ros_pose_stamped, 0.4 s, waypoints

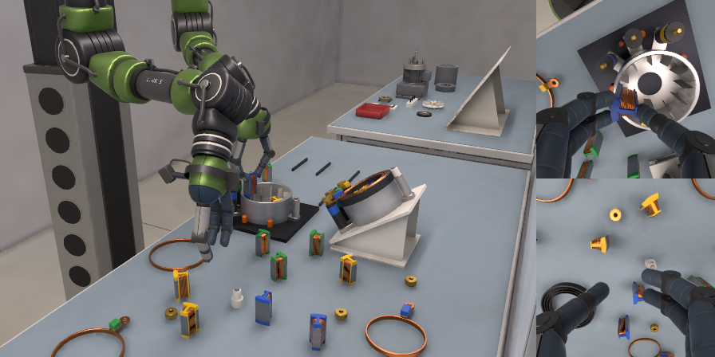R 363 -420 950, 0 0 -100, 0 100 0, 33, tips 0 -26 145, 12 25 146, -12 25 146. L 322 -45 925, -3 -2 -100, 69 72 -3, 20, tips 0 19 144, 12 -19 146, -12 -19 146. Base. Camera 623 -1099 1365, -22 90 -38, 97 24 0
right_pose: {position: {x: 0.3633, y: -0.4202, z: 0.9504}, orientation: {x: 0.000, y: 1.000, z: -0.002, w: 0.001}}
right_gripper: {position: 0.0331}
right_thumb: {thumb_x: 0.0000, thumb_y: -0.0257, thumb_z: 0.1453}
right_index: {index_x: 0.0115, index_y: 0.0245, index_z: 0.1463}
right_middle: {middle_x: -0.0115, middle_y: 0.0245, middle_z: 0.1462}
left_pose: {position: {x: 0.3217, y: -0.0451, z: 0.9251}, orientation: {x: -0.374, y: -0.927, z: 0.013, w: 0.010}}
left_gripper: {position: 0.0204}
left_thumb: {thumb_x: 0.0000, thumb_y: 0.0187, thumb_z: 0.1445}
left_index: {index_x: 0.0115, index_y: -0.0188, index_z: 0.1465}
left_middle: {middle_x: -0.0115, middle_y: -0.0187, middle_z: 0.1464}
base: {forward: 0.0000, left: 0.0000, turn_left: 0.000}

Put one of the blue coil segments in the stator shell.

right_pose: {position: {x: 0.3631, y: -0.4202, z: 0.9505}, orientation: {x: 0.000, y: 1.000, z: -0.002, w: 0.001}}
right_gripper: {position: 0.0332}
right_thumb: {thumb_x: 0.0000, thumb_y: -0.0258, thumb_z: 0.1452}
right_index: {index_x: 0.0115, index_y: 0.0246, index_z: 0.1462}
right_middle: {middle_x: -0.0115, middle_y: 0.0246, middle_z: 0.1461}
left_pose: {position: {x: 0.3216, y: -0.0448, z: 0.9131}, orientation: {x: -0.374, y: -0.927, z: 0.014, w: 0.010}}
left_gripper: {position: 0.0054}
left_thumb: {thumb_x: 0.0000, thumb_y: -0.0006, thumb_z: 0.1365}
left_index: {index_x: 0.0115, index_y: -0.0019, index_z: 0.1405}
left_middle: {middle_x: -0.0115, middle_y: -0.0019, middle_z: 0.1405}
base: {forward: 0.0001, left: 0.0001, turn_left: 0.000}
